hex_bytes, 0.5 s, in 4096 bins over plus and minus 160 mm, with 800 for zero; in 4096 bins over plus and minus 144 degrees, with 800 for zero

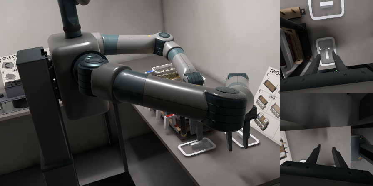R 289 694 1010, 0 100 0, -99 0 -10, 50. L 164 749 1214, 0 100 0, 32 0 -95, 51. Base. Camera 820, -5 39 92, 99 12 0

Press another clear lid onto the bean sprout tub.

8008008008008008009C27D0819A408008008009A5800800800
